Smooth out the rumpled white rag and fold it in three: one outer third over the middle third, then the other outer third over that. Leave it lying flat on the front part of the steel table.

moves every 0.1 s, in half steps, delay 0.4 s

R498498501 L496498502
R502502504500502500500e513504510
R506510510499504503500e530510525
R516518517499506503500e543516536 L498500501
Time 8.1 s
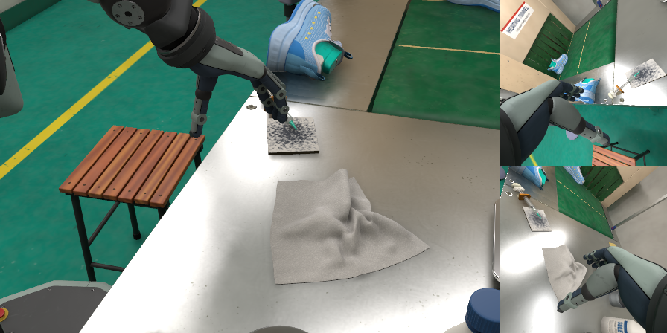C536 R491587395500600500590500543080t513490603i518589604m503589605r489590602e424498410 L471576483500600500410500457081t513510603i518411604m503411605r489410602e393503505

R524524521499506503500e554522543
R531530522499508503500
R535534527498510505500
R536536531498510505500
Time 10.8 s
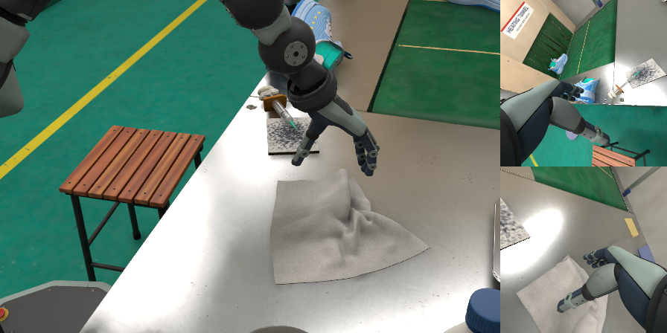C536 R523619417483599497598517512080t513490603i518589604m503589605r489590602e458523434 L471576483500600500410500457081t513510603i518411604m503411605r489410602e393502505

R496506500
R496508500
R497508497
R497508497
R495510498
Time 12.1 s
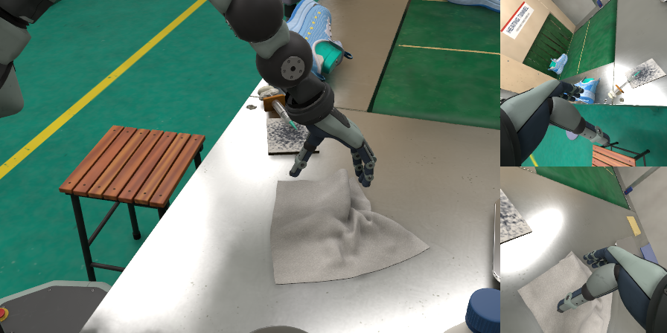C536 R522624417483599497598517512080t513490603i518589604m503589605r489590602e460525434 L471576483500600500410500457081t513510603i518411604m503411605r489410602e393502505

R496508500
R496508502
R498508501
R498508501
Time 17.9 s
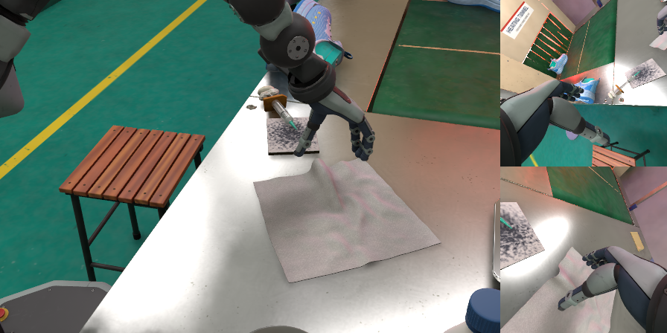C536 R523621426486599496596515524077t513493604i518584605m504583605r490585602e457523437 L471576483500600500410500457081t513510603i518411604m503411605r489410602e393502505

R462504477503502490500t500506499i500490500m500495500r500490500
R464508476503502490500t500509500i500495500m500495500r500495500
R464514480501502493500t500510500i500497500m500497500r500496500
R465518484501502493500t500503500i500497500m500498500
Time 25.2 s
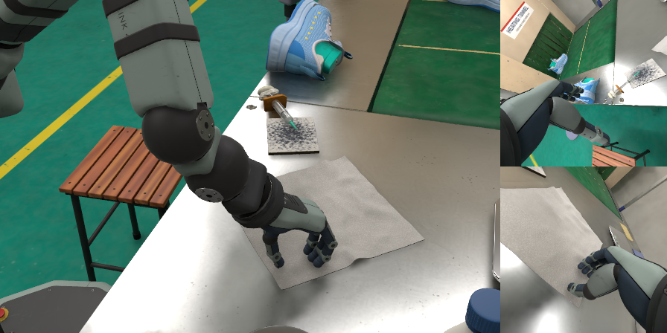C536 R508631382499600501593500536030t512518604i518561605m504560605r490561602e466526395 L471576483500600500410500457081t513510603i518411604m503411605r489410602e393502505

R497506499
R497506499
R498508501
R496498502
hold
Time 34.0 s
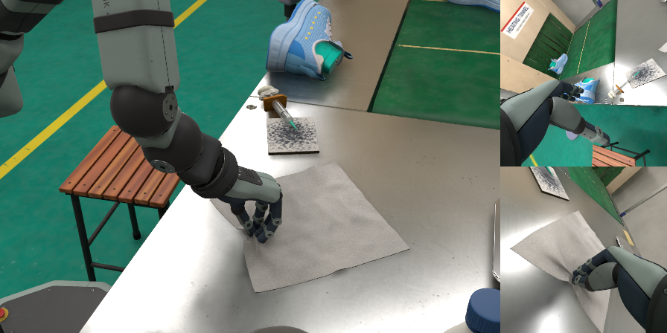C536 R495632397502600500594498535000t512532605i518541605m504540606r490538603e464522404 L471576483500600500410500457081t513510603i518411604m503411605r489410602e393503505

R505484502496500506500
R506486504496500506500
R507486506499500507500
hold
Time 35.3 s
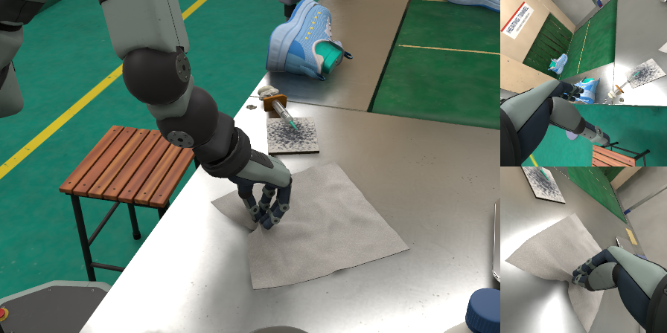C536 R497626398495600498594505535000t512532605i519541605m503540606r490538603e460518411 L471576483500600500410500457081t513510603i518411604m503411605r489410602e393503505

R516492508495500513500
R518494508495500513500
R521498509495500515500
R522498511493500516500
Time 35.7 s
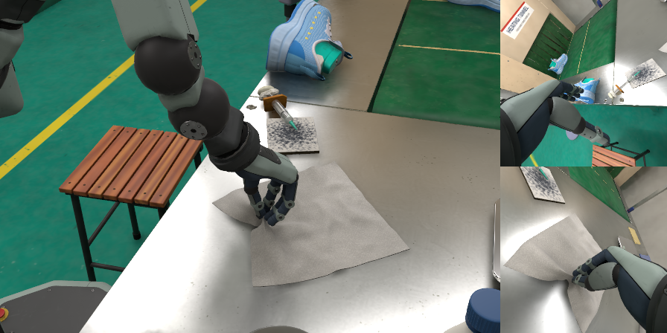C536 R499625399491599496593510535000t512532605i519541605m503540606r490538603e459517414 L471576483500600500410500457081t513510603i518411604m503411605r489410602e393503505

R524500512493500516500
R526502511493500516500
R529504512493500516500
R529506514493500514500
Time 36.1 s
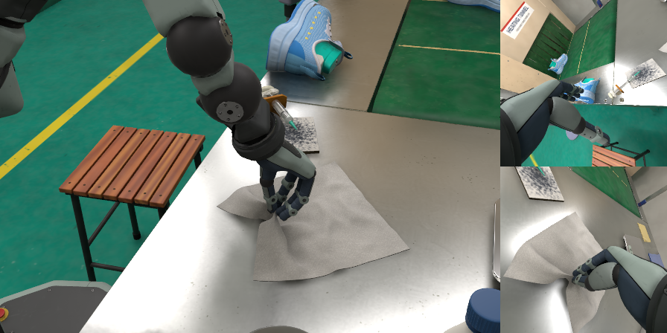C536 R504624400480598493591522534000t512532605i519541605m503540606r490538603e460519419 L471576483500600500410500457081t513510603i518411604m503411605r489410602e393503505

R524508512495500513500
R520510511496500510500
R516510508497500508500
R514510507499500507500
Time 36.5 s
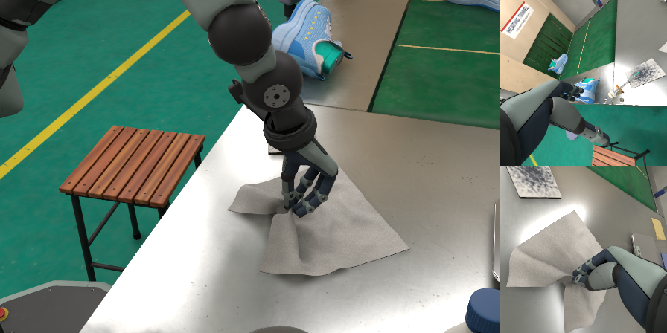C536 R510625402468594488588534533000t512533605i519541605m503540606r490538603e462522423 L471576483500600500410500457081t513510603i518411604m503411605r489410602e393502505

R510510504499500507500
R508510503498500505500
hold
R499500503
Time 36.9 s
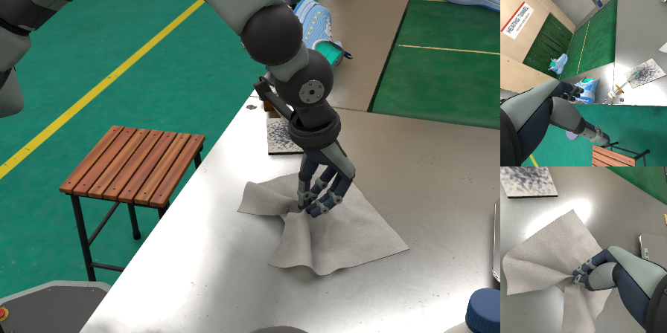C536 R514628405461591485585542532000t512533605i519541605m503540606r490538603e465527423 L471576483500600500410500457081t513510603i518411604m503411605r489410602e393502505

hold
hold
hold
hold
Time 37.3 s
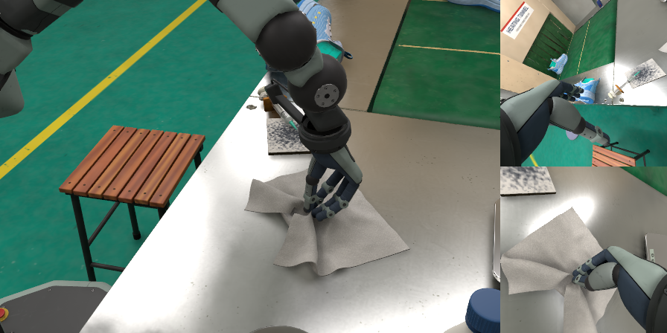C536 R516630405458589484584545531000t512533605i519541605m503540606r490538603e468530423 L471576483500600500410500457081t513510603i518411604m503411605r489410602e393502505

R498496501
Rt501507498i499497499m500500499r499504500
R499494503t501498499i499506500m500509499r500509500
R501490502t500492499i500511500m500512500r499515500
R501484502499500498500t500490500i499514500m500514500r500511500
R499480503500502496500i500511500r501507499
R497474503503500492500t500496500i500505500m500504500r501505500
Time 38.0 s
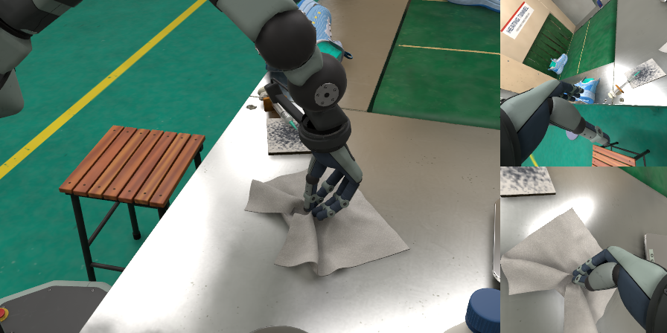C536 R516629405458589484584545531000t512533605i518542605m503540606r489540602e467530423 L471576483500600500410500457081t513510603i518411604m503411605r489410602e393502505

R496470502504500490500
R490470502505500485500
R484472502508500482500
R476474505508500482500
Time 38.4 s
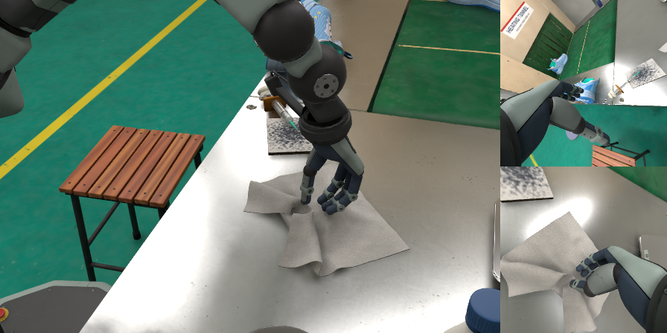C536 R516626406460590485585543531018t512524605i518555605m503555606r490552602e466528423 L471576483500600500410500457081t513510603i518411604m503411605r489410602e393502505

R473478507506500482500
R473484507505500485500
R477488507504500488500
R486494503
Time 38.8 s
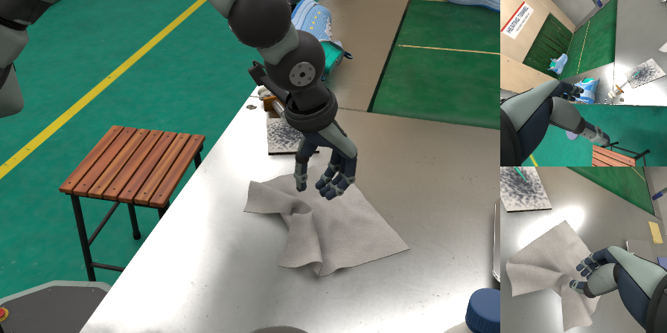C536 R515620406471595489589531533019t512524604i518555605m503555605r490555602e462522423 L471576483500600500410500457081t513510603i518411604m503411605r489410602e393502505

hold
hold
hold
R489498505503502497500
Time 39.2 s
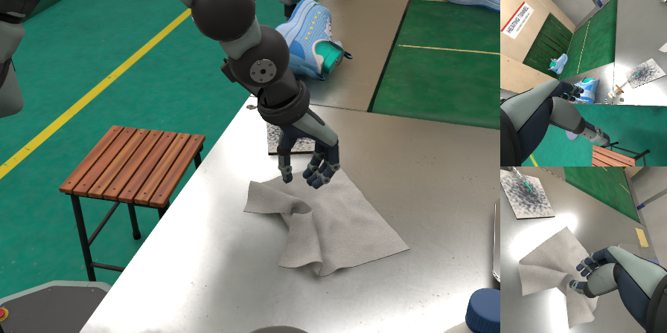C536 R510617407480598492592521534019t512524604i518555605m503555605r490555602e456517424 L471576483500600500410500457081t513510603i518411604m503411605r489410602e393502505

R479500506503502492500e495498509
R470500506503502490500
R466504507503504490500
R464506508505504487500
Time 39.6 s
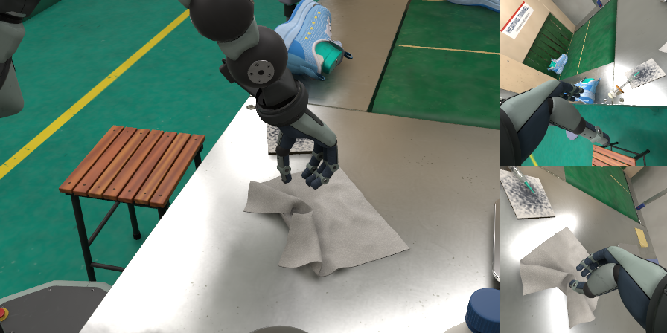C536 R510618407481598492592521534019t512524604i518555605m503555605r490555602e456517424 L471576483500600500410500457081t513510603i518411604m503411605r489410602e393503505

R463510509505504487500
R464514506505504487500
R467520505505504485500
R475522502504502488500
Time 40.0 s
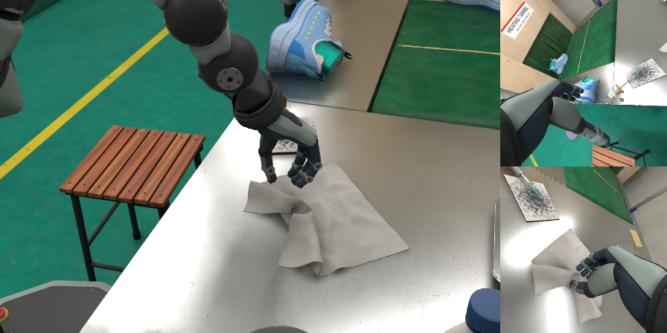C536 R504619409488599495594513532019t512524604i518555605m503555605r490555602e454515426 L471576483500600500410500457081t513510603i518411604m503411605r489410602e393502505

R479524502503500492500
R484526502502500495500
R486526502
R488522503501500497500
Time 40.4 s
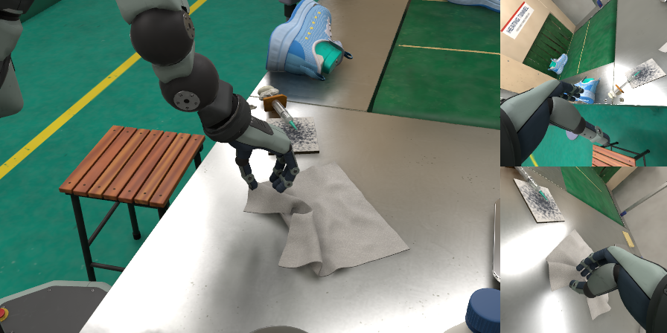C536 R498622410498600499595502530019t512524604i518555605m503555605r490555602e454515424 L471576483500600500410500457081t513510603i518411604m503411605r489410602e393502505

R492516501
R496508500501500497500
hold
hold
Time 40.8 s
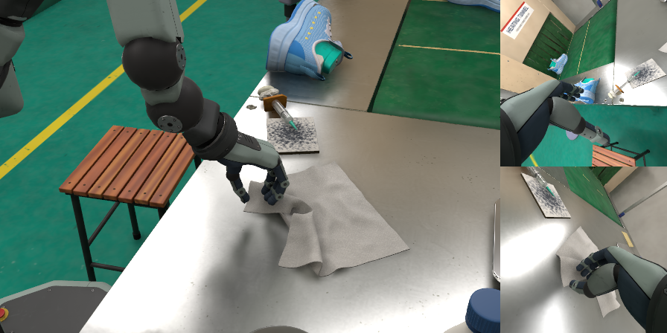C536 R495628410501600501595498530019t512524604i518555605m503555605r490555602e458518420 L471576483500600500410500457081t513510603i518411604m503411605r489410602e393503505

R496500502
hold
R498502501
R498504501
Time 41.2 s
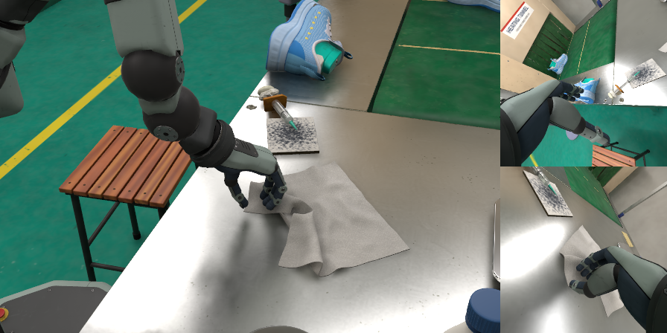C536 R495630411503600502595497530019t512524604i518555605m503555605r490555602e461520418 L471576483500600500410500457081t513510603i518411604m503411605r489410602e393502505

R498506501
R498506501
R498504501
R498504501
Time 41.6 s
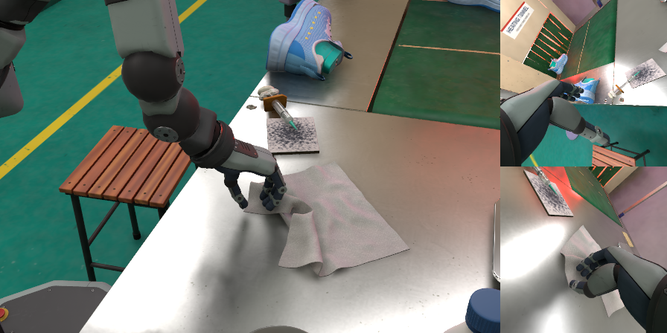C536 R495630411503600502595497530019t512524604i518555605m503555605r490555602e461520418 L471576483500600500410500457081t513510603i518411604m503411605r489410602e393502505

R496504502
R498498501
R498498501
hold
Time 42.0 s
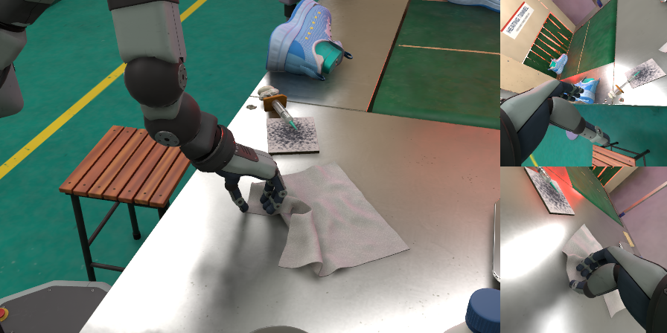C536 R495632411503600502595497530019t512524604i518555605m503555605r490555602e462521418 L471576483500600500410500457081t513510603i518411604m503411605r489410602e393502505

hold
hold
hold
Rt501500501
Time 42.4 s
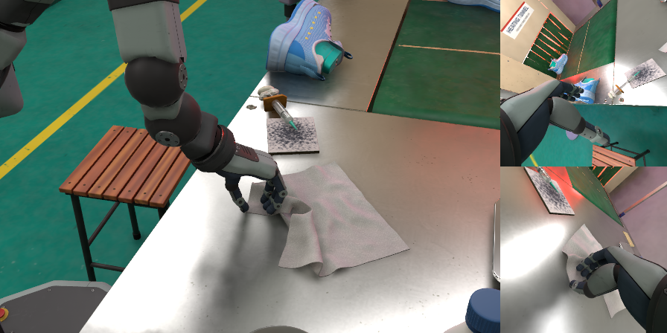C536 R495632411503600502595497530019t512524604i518555605m503554605r490555602e462521418 L471576483500600500410500457081t513510603i518411604m503411605r489410602e393503505

R498500501
R498502501
hold
Rt501500500
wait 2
Rt500504500i500497500m500496500r500497500
Rt500506500i500495500m500495500r500495500
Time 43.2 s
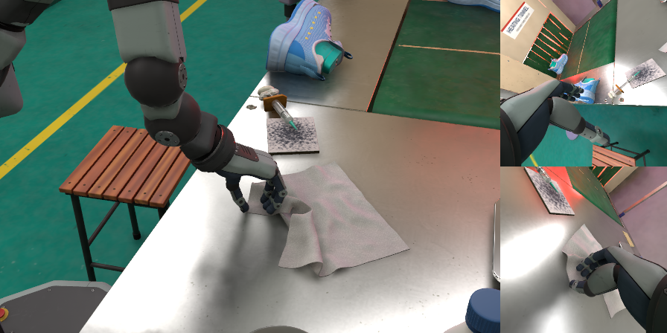C536 R495632411503600502595497530018t512524605i518555605m503554605r490555602e462521418 L471576483500600500410500457081t513510603i518411604m503411605r489410602e393502505

Rm500494500r500495500
Rt500506500i500495500m500494500r500495500
Rt501506500i500495500m500494500r500495500
Rt501506500i500495500m500494500r500495500
Rt500506500i500494500m500494500r500494500
Rt500506500i500494500m500494500r500494500
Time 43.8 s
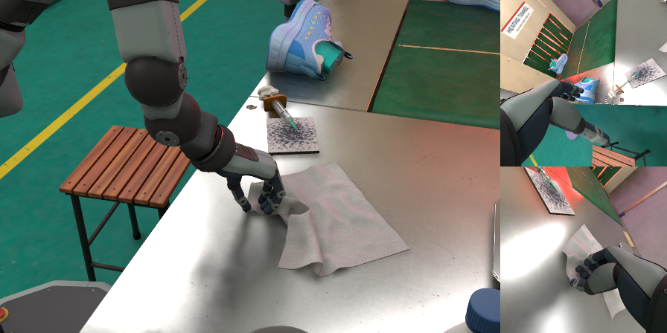C536 R495632411503600502595497530010t512528605i518551605m503550606r490551602e462521418 L471576483500600500410500457081t513510603i518411604m503411605r489410602e393503505

Rt500507499i500493499m500494499r500494500
Rt500503499i499492498m501498499r500494499
Rt500510497i499495498m501496498
R496502500t501515496i499493498m501495498
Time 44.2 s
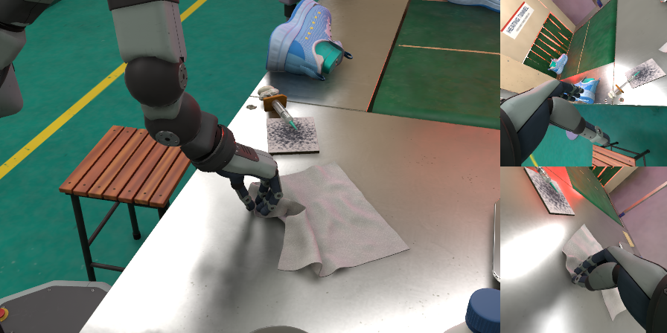C536 R495632411503600502595497530000t512533605i518547606m503544606r490546603e462521418 L471576483500600500410500457081t513510603i518411604m503411605r489410602e393503505

Rt501517495i499493497m501494497
hold
Rt500516495i499491497
Rm500494498
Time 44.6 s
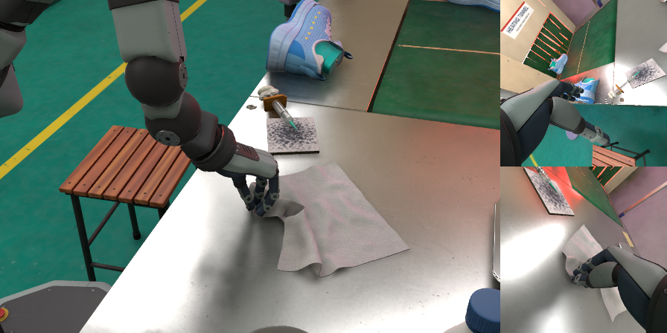C536 R495632411503600502595497530000t513532606i518543606m503542606r490538602e462521418 L471576483500600500410500457081t513510603i518411604m503411605r489410602e393503505

hold
hold
Rt500517494i498491496m501494497
hold
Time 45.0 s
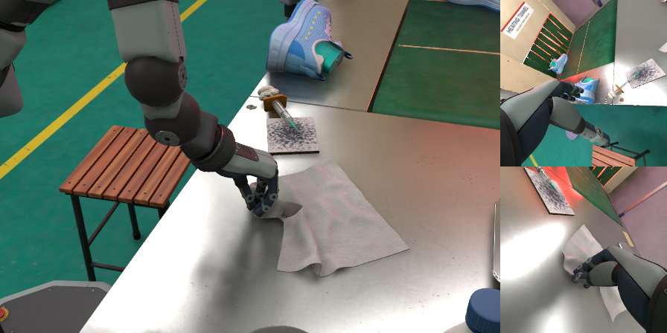C536 R495632411503600502595497530000t513534606i518544606m504542606r490538602e462521418 L471576483500600500410500457081t513510603i518411604m503411605r489410602e393503505

R498496501
R497488503498500501500
R498482505499500503500
R497480508498500505500
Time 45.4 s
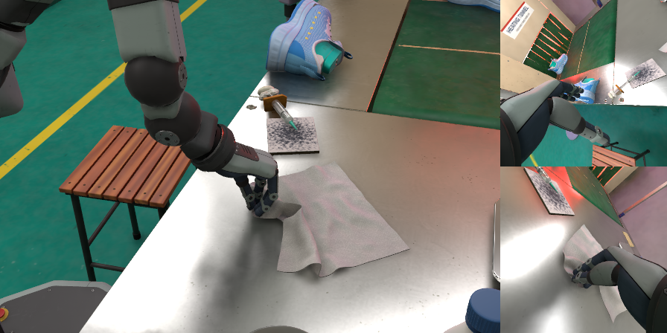C536 R495632411503600502595497530000t513534606i519543606m503540606r490538602e462521418 L471576483500600500410500457081t513510603i518411604m503411605r489410602e393503505

R499482507498500505500
R499482509499500507500
R502482510497500508500
R503482512497500508500
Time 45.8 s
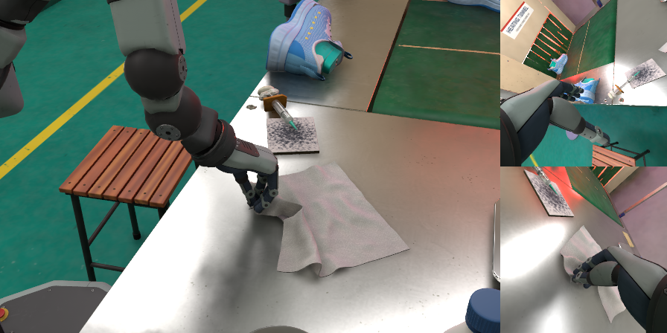C536 R495630411502600501595498530000t513535606i518544606m503540606r490538602e460519420 L471576483500600500410500457081t513510603i518411604m503411605r489410602e393503505

R504482516497500510500
R506482519497500510500
R503486518497500508500
hold
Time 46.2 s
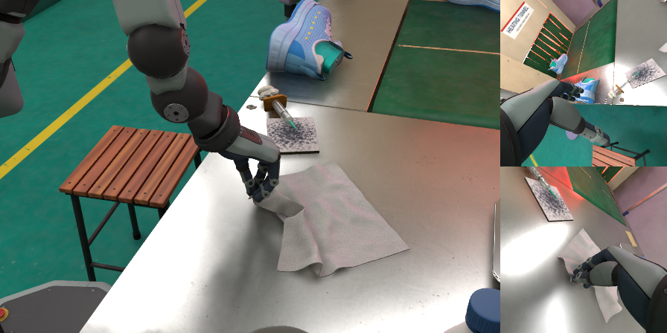C536 R495626413497600499595504530000t513535606i518544606m503541606r490538602e456517425 L471576483500600500410500457081t513510603i518411604m503411605r489410602e393502505

hold
hold
hold
R498498501
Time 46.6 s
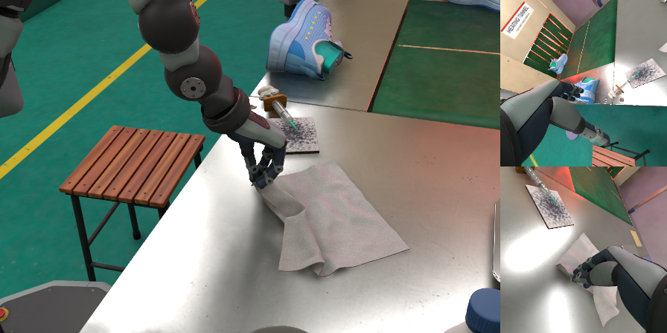C536 R496623416490599497595511530000t513535606i518544606m503541606r490538602e451515431 L471576483500600500410500457081t513510603i518411604m503411605r489410602e393502505

R500498504
R505496507499500503500
R509496511497500508500
R514496518496500510500
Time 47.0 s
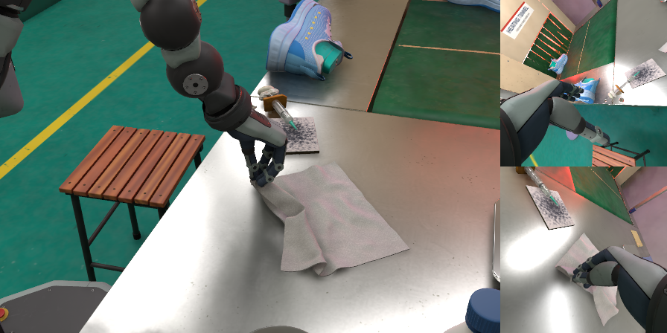C536 R496623417489599497595511530000t513535606i518544606m503541606r490538602e451515432 L471576483500600500410500457081t513510603i518411604m503411605r489410602e393502504

R516496524496500512500
R521496524495500513500
R522500523493500514500
R525504524495500515500
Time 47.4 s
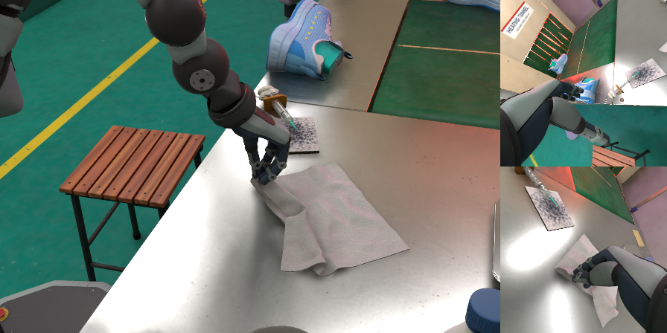C536 R497623418487599496595514529000t513535606i518544606m503541606r490538602e451515433 L471576483500600500410500457081t513510603i518411604m503411605r489410602e393502505

R526510522495500515500
R527518517495500515500
R523520514495500513500
R517518510496500510500
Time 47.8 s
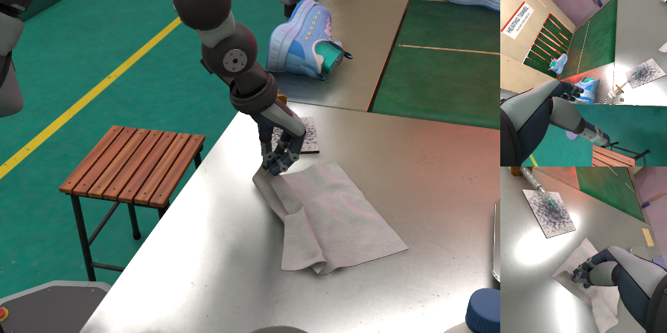C536 R502622423477597492593524529000t513535606i518544606m503541606r490538602e450518438 L471576483500600500410500457081t513510603i518411604m503411605r489410602e393502505

R512518508497500510500
R507518506499500507500
R504512505500500504500
R501504502
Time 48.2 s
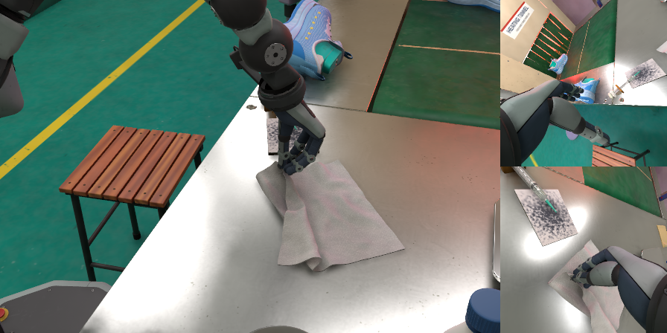C536 R507626426466593489589536527000t513536606i518544606m503540606r490538602e455523438 L471576483500600500410500457081t513510603i518411604m503411605r489410602e393502504

R498500501
hold
hold
hold
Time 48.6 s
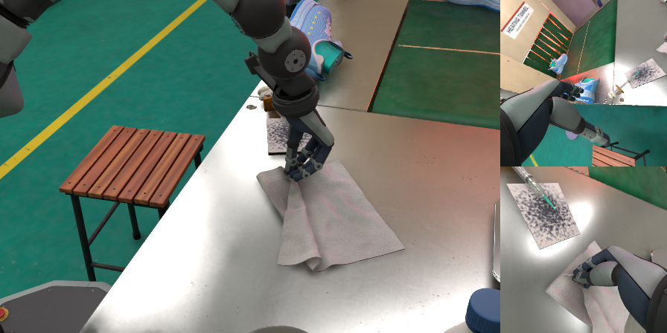C536 R510630428461591487587541527000t513536606i518544606m503540606r490538602e459527438 L471576483500600500410500457081t513510603i518411604m503411605r489410602e393502504

R498498501498500501500t500513496i499491497m500496498r500502501
Rt500504498i499498499m500503499r499507501
Rt499493499i499509501m500513501r499511501
Rt499488499i499511500m501512500r500513500
Rt500487499i499513500m500512500r501509500
Ri500505499m500506499r501507500
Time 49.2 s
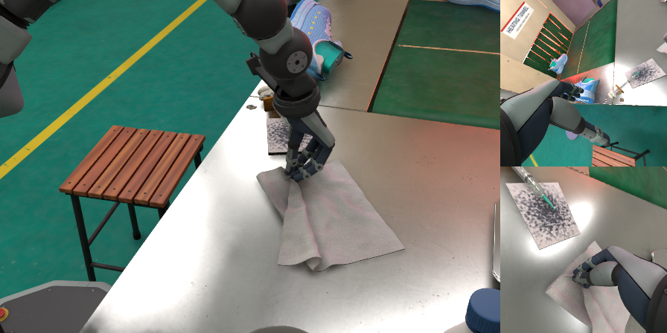C536 R510630428460591487587542527000t513536606i519544606m503540606r490538602e459527438 L471576483500600500410500457081t513510603i518411604m503411605r489410602e393502505

Rt500496500r500505500
hold
R498498501501500497500
R500496504501500493500t500501500
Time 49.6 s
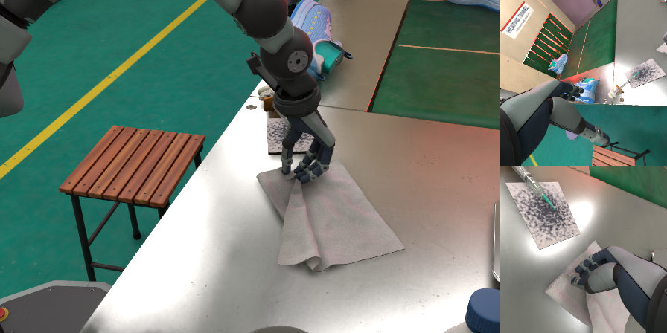C536 R510630428460591487587542527013t512527605i518554606m504552606r489551602e459527438 L471576483500600500410500457081t513510603i518411604m503411605r489410602e393502505

R503496507504500490500
R506496508505500487500
R510496509506500482500
R515494511505500481500
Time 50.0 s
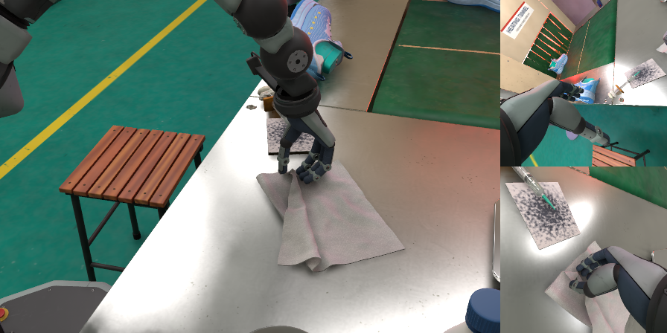C536 R510630428461591487587542527020t512523605i518555606m503555605r489556602e459527438 L471576483500600500410500457081t513510603i518411604m503411605r489410602e393502505

R515490511507500480500
R512486508507500480500
R508478499507500480500
R504464488506500482500e487484499
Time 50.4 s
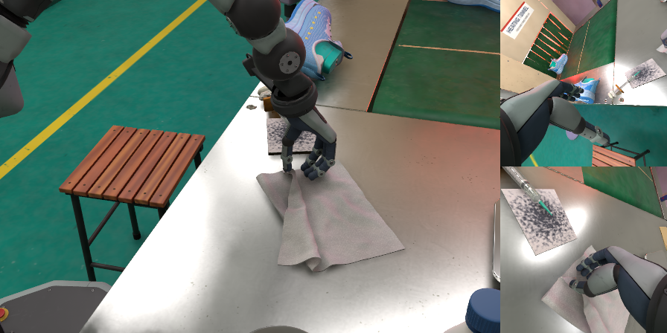C536 R512629429470595490591532528019t512524605i518555606m503555605r489556602e458526438 L471576483500600500410500457081t513510603i518411604m503411605r489410602e393502505

R502458480505500485500
R503464475504500488500
R503472471503500490500
R500480468501500493500
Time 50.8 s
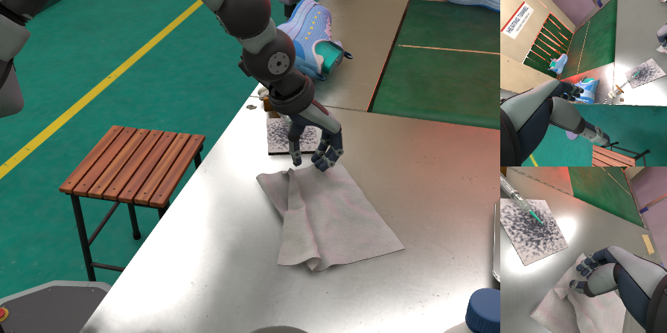C536 R516627431484599495594517529019t512524605i518555606m503555605r489556602e456524438 L471576483500600500410500457081t513510603i518411604m503411605r489410602e393502505

R496484465501500493500
R492486464
R491486463500500496500
R490490465500500496500
